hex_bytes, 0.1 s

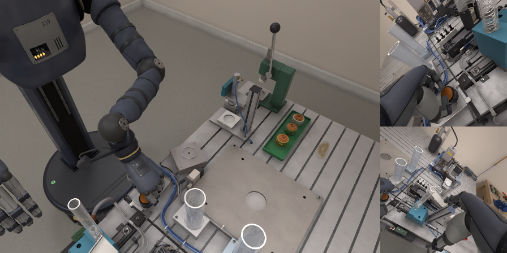R -302 427 211, 0 100 0, 78 0 -63, 96, tips 15 -12 123, 21 106 124, 4 106 125, -13 107 122, -28 104 102. L -118 685 332, 0 100 0, -72 0 70, 8, tips 17 -29 106, 18 -61 108, 6 -43 74, -10 -40 66, -21 -39 60. Camera 722, 0 76 65, 100 -1 0

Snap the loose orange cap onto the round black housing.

800800800800800800000800800800800800800800800800800800800800800800800800800800800800FA37FF7F2801800812801800800800800800800800800800
